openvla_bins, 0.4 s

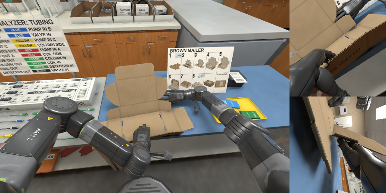R 128 18 780, -57 6 82, -81 9 -58, 29, tips 55 104 75, 26 141 100, 5 154 101, -18 145 98, -39 121 88. L 15 221 596, 13 52 85, 2 85 -52, 96, tips 15 13 123, 21 -106 124, 4 -107 125, -12 -107 122, -28 -103 103. Base. Head -3 46. Camera 1398, 0 -67 -74

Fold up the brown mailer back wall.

126 121 119 147 123 112 77 130 127 127 128 127 129 127 128 128 128 128 128 128 128 128 128 128 128 128 128 128 232 128 128 128 128 128 128 128 128 128 128 128 128 128 128 128 128 128 128 128 128
